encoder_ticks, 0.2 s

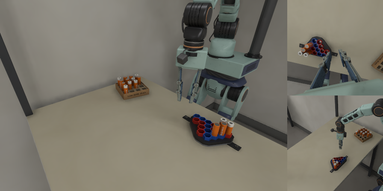R joints -20 30 -5 101 3 49 -17, 509 142 144, 1 0 -100, 52 -85 0, 32. Torso joints 407. Base. Camera 978 472 462, -54 -68 -50, -78 62 0
1818,2391,1996,3191,2081,2608,1853,32,407,0,0,2048

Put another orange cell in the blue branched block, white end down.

1880,2385,1990,3200,2080,2605,1787,32,407,0,0,2048
